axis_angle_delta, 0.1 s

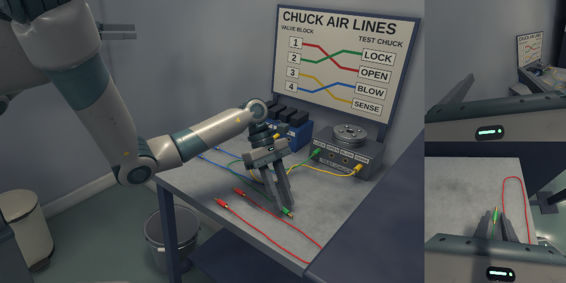R 493 -444 29, -12 -55 -83, -98 21 0, 30. L 590 322 365, 84 -54 -7, -54 -84 -2, 128. Base. Camera -135 -795 629, 62 61 -50, 69 -72 -2

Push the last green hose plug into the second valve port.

right position: -0.1 0.1 -1.1; rotation: -0.06 0.06 -1.00 1.0
left position: 0.0 0.0 0.0; rotation: -0.31 -0.93 -0.17 0.1
base: 0.0 0.0 0.0
